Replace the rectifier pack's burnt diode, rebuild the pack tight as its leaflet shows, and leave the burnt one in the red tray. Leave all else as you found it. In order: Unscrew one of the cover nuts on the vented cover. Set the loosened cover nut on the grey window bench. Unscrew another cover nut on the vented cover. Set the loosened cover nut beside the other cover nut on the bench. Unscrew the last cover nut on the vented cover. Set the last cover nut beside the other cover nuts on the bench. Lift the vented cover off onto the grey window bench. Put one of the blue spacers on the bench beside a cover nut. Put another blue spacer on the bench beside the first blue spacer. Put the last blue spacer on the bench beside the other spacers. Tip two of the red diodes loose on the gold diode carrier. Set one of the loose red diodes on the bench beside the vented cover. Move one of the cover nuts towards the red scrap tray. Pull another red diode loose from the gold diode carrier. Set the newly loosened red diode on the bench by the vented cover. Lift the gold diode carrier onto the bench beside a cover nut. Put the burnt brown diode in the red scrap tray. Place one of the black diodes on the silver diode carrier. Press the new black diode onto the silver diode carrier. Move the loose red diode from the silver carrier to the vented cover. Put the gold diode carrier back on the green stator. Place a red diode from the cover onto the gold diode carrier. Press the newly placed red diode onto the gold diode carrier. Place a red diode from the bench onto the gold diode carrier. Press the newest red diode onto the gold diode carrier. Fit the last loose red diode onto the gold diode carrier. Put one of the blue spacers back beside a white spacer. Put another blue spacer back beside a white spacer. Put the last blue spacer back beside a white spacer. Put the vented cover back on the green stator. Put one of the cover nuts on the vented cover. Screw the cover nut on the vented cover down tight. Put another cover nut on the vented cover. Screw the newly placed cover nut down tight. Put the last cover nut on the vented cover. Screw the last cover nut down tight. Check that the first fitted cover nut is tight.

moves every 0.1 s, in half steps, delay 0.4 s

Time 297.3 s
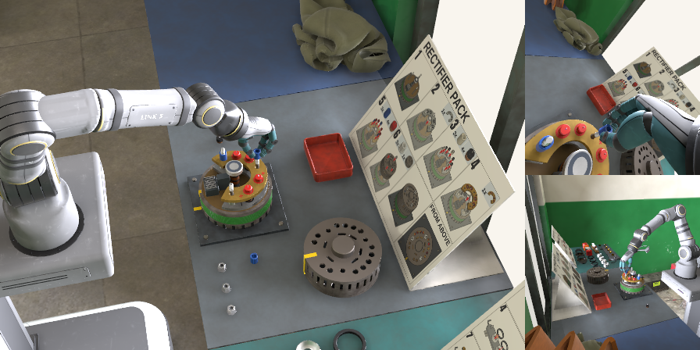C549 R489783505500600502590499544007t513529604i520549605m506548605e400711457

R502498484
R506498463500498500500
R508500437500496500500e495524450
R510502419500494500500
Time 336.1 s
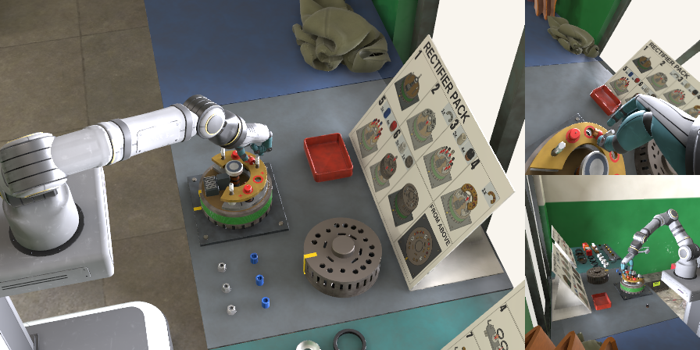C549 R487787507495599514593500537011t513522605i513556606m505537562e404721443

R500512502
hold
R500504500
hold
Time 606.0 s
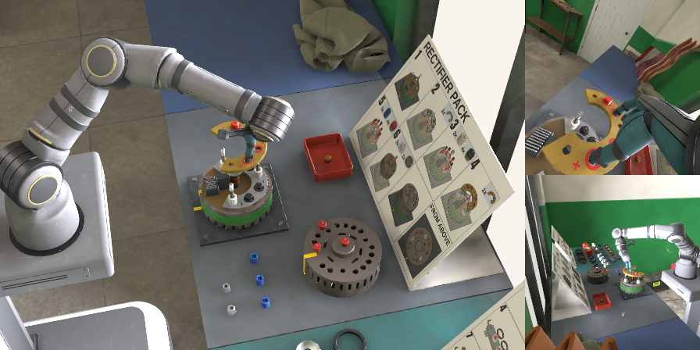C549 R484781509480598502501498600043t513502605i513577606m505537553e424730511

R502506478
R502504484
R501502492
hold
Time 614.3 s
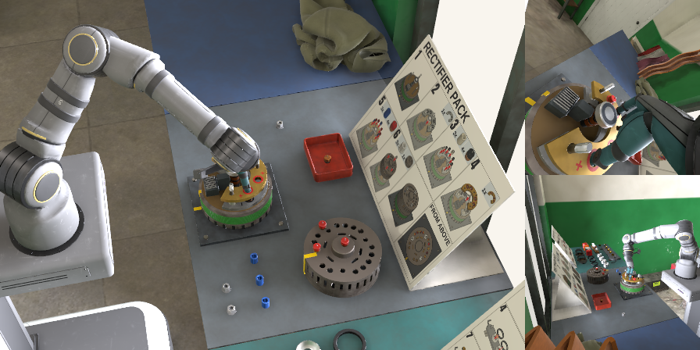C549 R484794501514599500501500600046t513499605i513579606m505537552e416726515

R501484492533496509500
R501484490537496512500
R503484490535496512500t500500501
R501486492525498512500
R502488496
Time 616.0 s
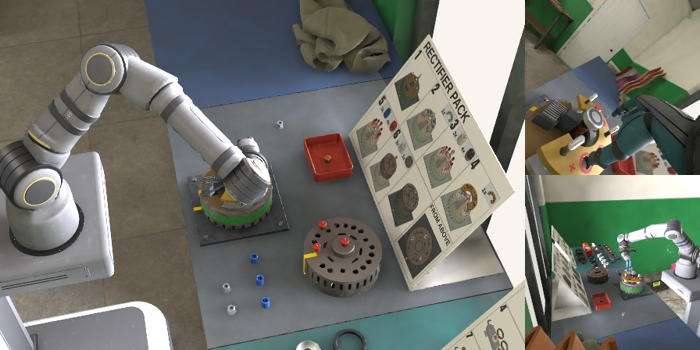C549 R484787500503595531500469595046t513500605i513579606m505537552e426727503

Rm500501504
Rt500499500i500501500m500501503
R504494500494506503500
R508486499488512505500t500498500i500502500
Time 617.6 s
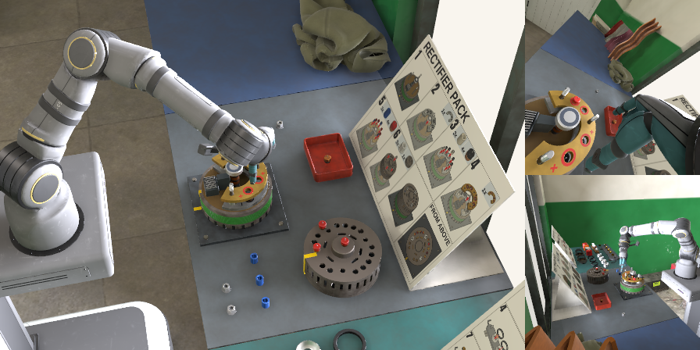C549 R492781498501600507541493591054t513494604i513585605m505536562e418724511

R512500497500516500500
hold
hold
hold
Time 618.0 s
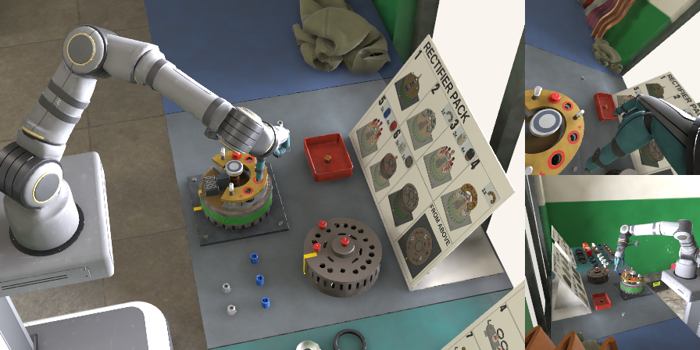C549 R498781496499600502563499578054t513494604i513585605m505536562e417725514

Rm500500501
Rt500499500i502502500m499501510
Rt500497499i505503499m499512529
Rt500496499i506504499m499537540
Ri505503499m501549532
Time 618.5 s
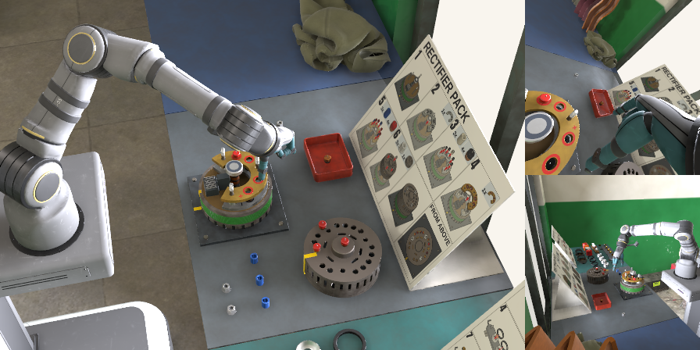C549 R499781496499600502568499573054t513494604i513585605m505536562e417726514

Rm501542515
Rm501524502
hold
hold
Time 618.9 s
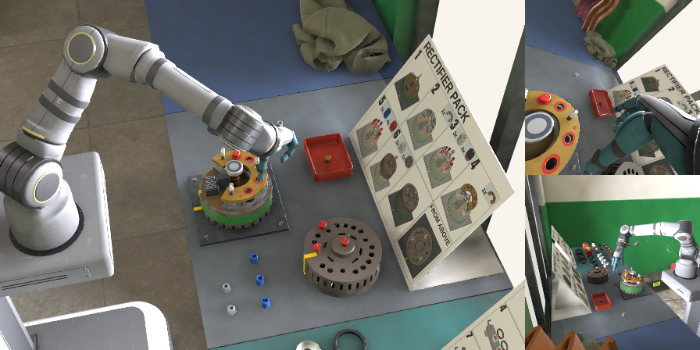C549 R499781496499600502568499573074t513490603i518588604m504566603e417726514

R509502491500504500500t500501500i500497501m500499500
R518506482500508500500t500505502i500493502m500497501
R529510469500512500500t500506501i500494501m500498500
R536514462500516500500t500510501i500492500m500493500
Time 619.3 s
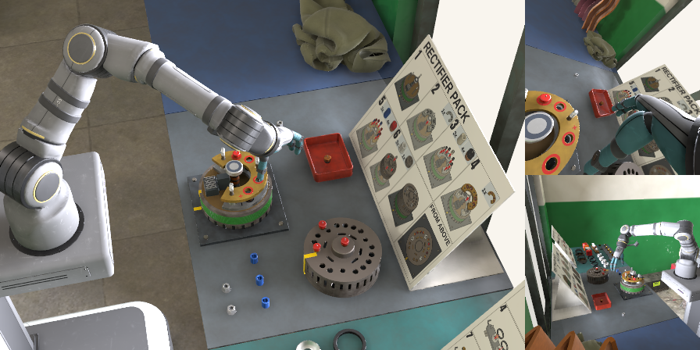C549 R499781496499600502568499573081t513490603i520589604m505589605e417726514

R542516456500518500500t500506500m500489499
R544518455500520500500t500506500i500495500m500489500
R544520455500520500500t500509500i501495500m500488500
R542522456500520500500t500512500i500492500m500488500
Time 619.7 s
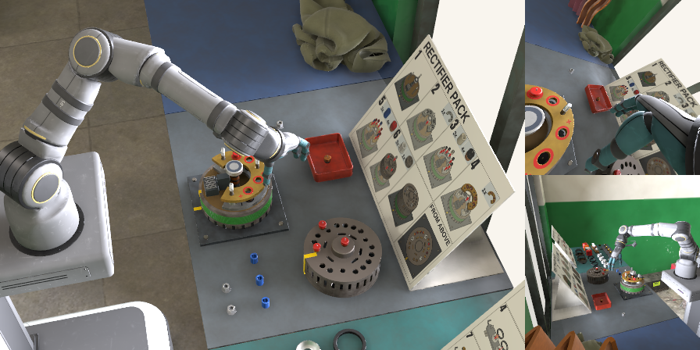C549 R503782492499600502572499570077t513495604i520582606m505587606e419727513

R542524456500518498500t500512500i500488500m500488500
R540526458500516498500t500511500i500488500m500489500
R536532460500514498500t500510500i500489500m500495500
R531536465500512500500i500495500m500495500
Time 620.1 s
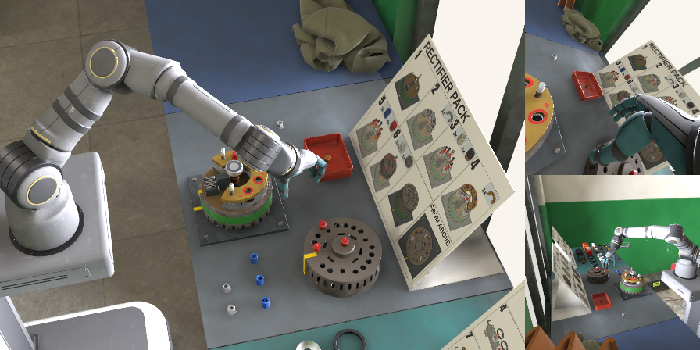C549 R511786484499600502580500560057t513504605i520575605m505573605e426731510

R521536474t500503500i500495500m500496500
R515532484i500499500m500499500
R507524493t500505499i500496499m500497499
R504518498t500501500i500499500m500499500e505514506
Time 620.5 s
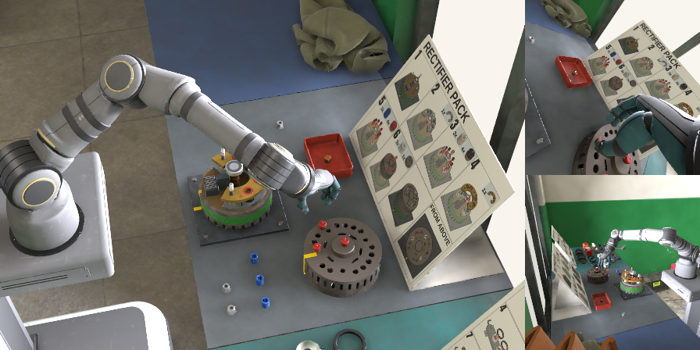C549 R518791477499600502586500552032t513517605i520561605m505562605e432736505

Rt500505499i500497500m500497499
Rt500499500i500500501m501500500
Rm500501500
Ri500501500
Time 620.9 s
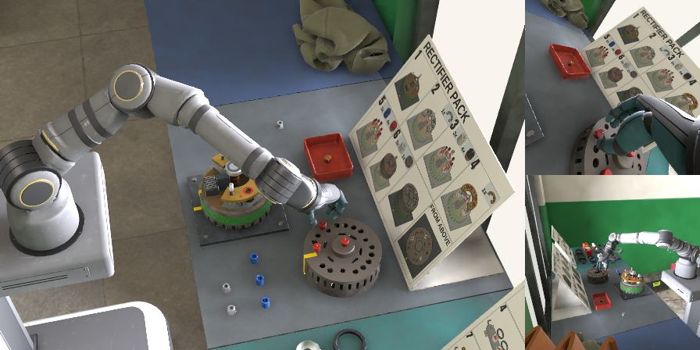C549 R521797474499600502587500550024t513521604i520558605m505558605e436740503

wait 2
R500502500
R500504500
R500506500m500499500
R500508500m500501500
R500510500t500504500i500498500m500499500
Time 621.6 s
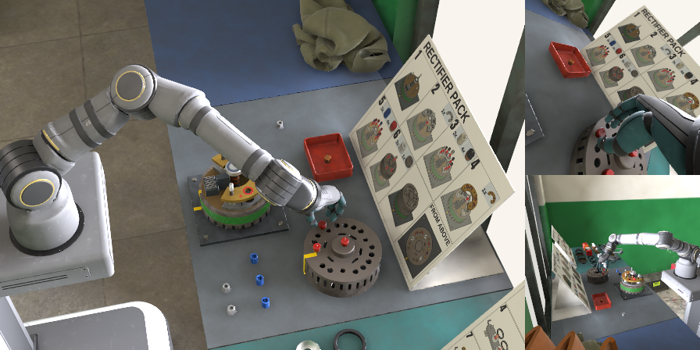C549 R520797474500600502587500550025t513521604i520558605m505558605e436741504

R500510500t500501500i500499500
R502510500t500503500i500498500m500498500
R502510500t500499500i500501500m500499500
R502508498i500501500
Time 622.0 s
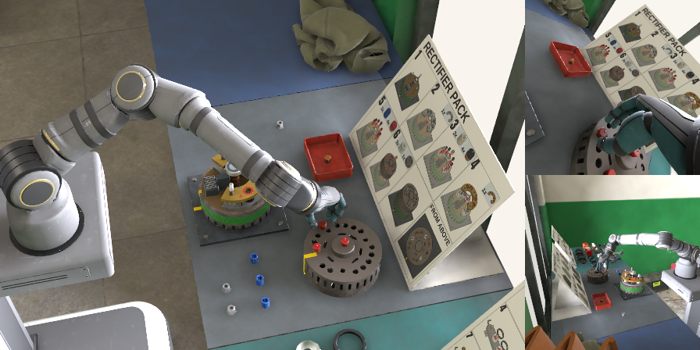C549 R520799474499600502587500550025t513521604i520558605m505558605e436741504

R500506498i500501500
hold
hold
hold
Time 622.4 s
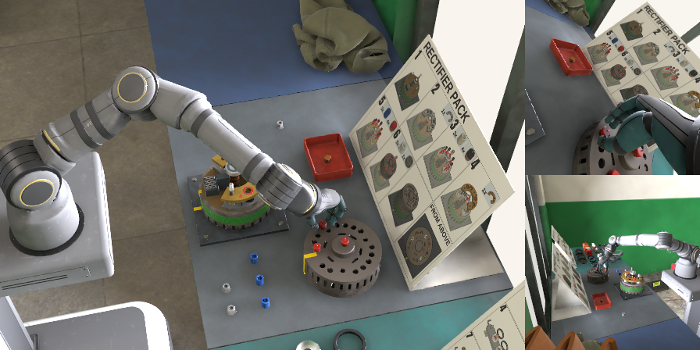C549 R521801474499600502587500550021t513523604i520556605m505557605e437742504

Rt500504500i500495500m500496500
hold
Rt500504500i500495500m500496500
Rt500504500i500494500m500496500
Rt500504500m500496500
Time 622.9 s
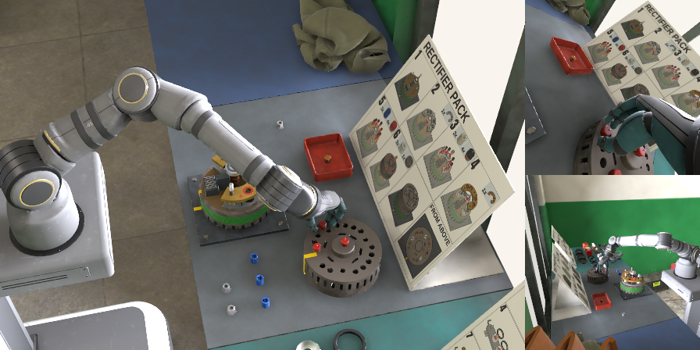C549 R521801474499600502587500550023t513522604i520557605m505557605e437742504

Rm500496500
Rt500501500m501500500
Rt501505498i499497498m500499499
Rt501506498
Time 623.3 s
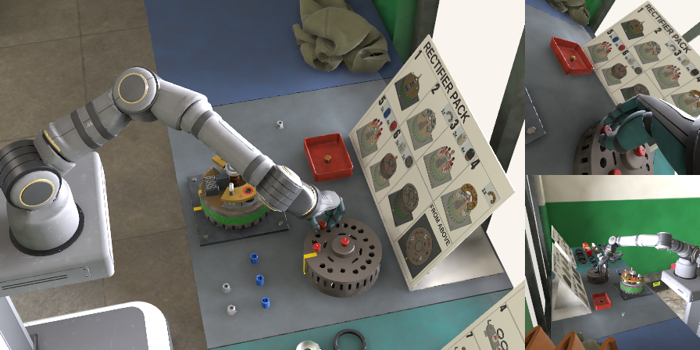C549 R521801474499600502587500550013t513526604i520551606m505552605e437742504

Rt501508498i499495499m500497499
Rm500497499
hold
Rm500497499
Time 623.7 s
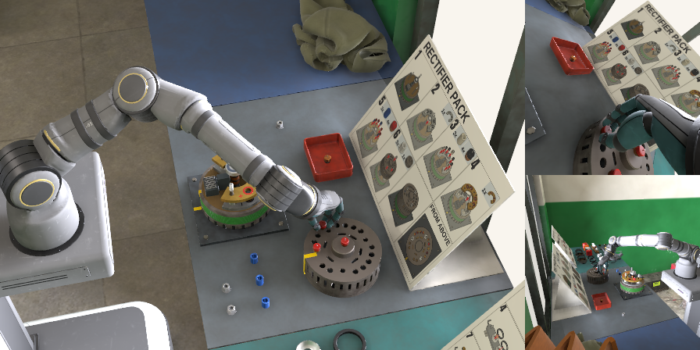C549 R521801474499600502587500550010t513527604i520549606m505550605e437742504

Ri499495498
R500496500
R500492500t501508498i499495498
R500484500
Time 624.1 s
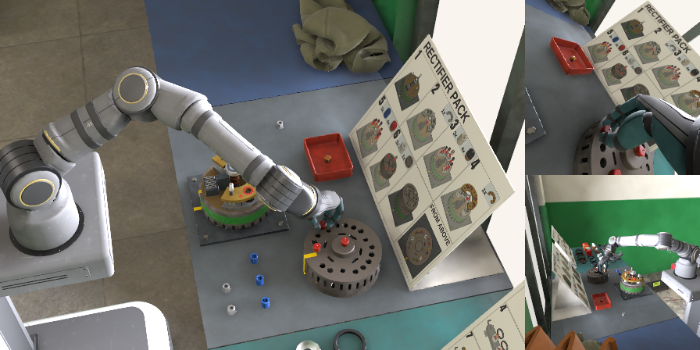C549 R521801474499600502587500550009t513528604i520549606m505550605e437742504

R500478500m500497499
R492470503500498500500
R481462506500492500500
R467460509500486500500t501509497i499494498
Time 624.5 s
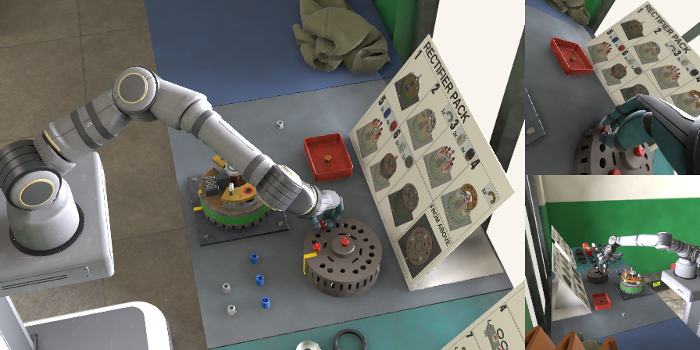C549 R521801474499600502587500550008t513528604i520549606m506550605e437742504

R459462512500480500500m499496498
R453468515500480500500
R451472515500478500500
R449478517500478502500
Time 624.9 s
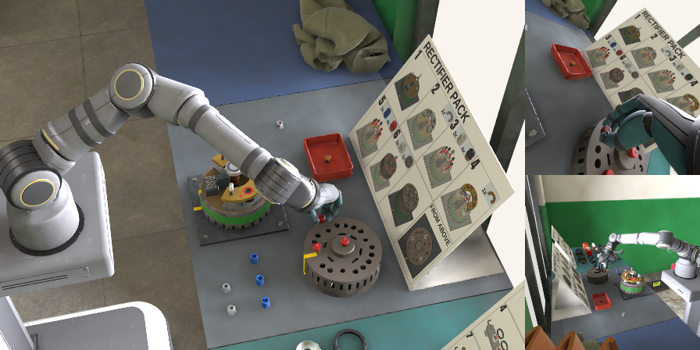C549 R519795475500600502585499552008t513528604i520549606m506550605e434738505

R450484519500478502500
R448488521500478502500
R446490524500480500500
R446490524500480500500
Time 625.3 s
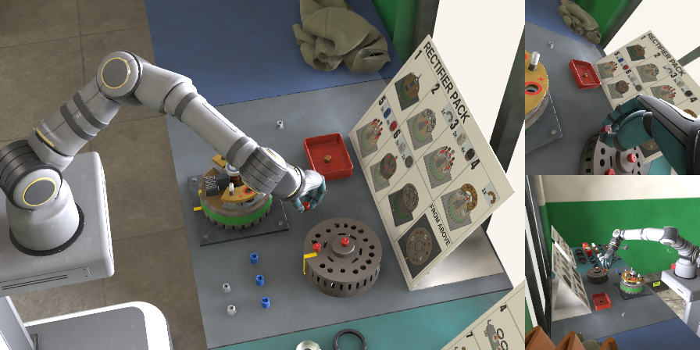C549 R510789478500600501577499563008t513528604i520549606m505549605e429732507

R446492524500480502500
R448492523500480502500
R450494523500480502500
R456498523500482500500
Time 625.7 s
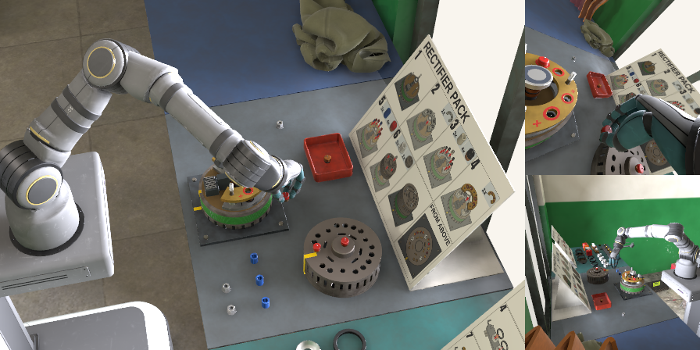C549 R501787481500600501569499572008t513529604i520549606m505549605e425729509

R466502518500484500500
R475508515500488502500
R483512510500490502500
R487516507500492502500e499506508
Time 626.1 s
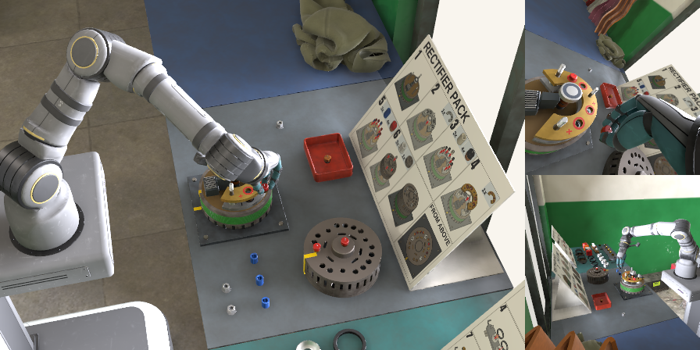C549 R491786486499600501560499580008t513529604i520549606m505549605e418725511

R491514507
R494510505
hold
hold
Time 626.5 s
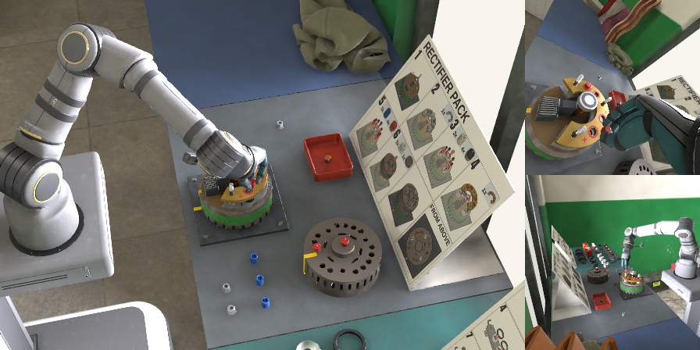C549 R486787489499600501553500585008t513529604i520549606m505549605e415723513

hold
R502502498m500497499
R502504498
R502506498
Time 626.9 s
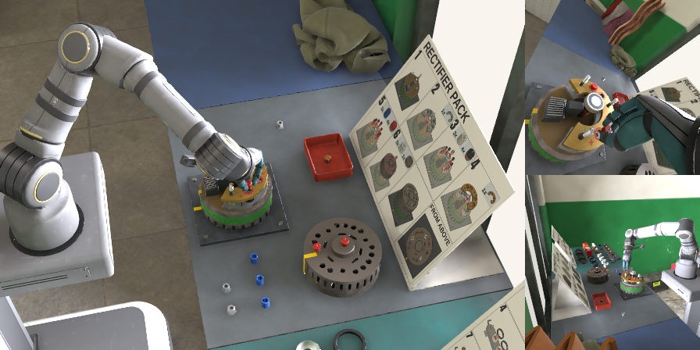C549 R484789490499600501551500586008t513529604i520549606m505549605e415724514

R500506498
R500506500
R502506500
R502506500
hold
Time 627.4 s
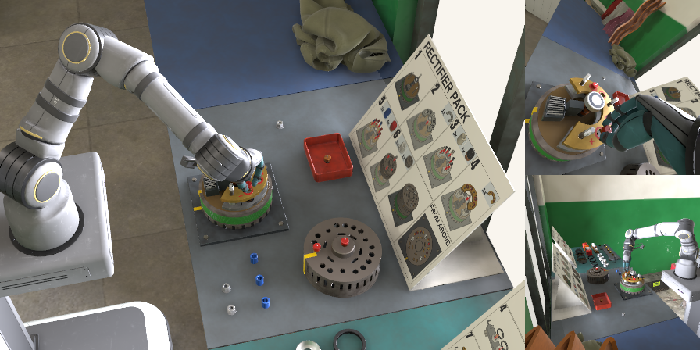C549 R484790490499600501551500586008t513529604i520549606m505549605e415724513

R500504498
R500504498
R500504498
R500504498
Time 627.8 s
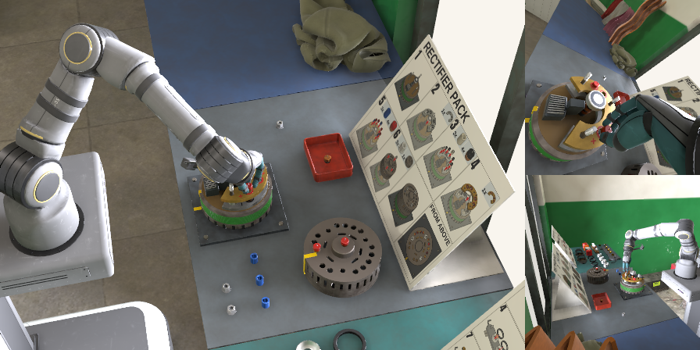C549 R485791490499600501551500586008t513529604i520549606m505549605e416724514

hold
R500504500
hold
hold
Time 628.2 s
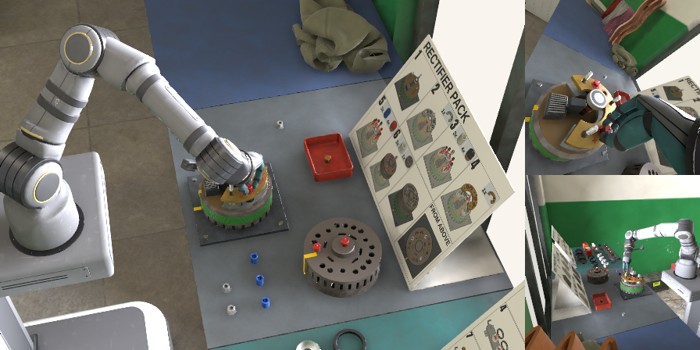C549 R484792490499600501551500586008t513529604i520549606m505549605e416724514

hold
R502502498t502515494i498491496m500495498
R502504498t503523490i497487494m500491496
Rt503524489i497486494
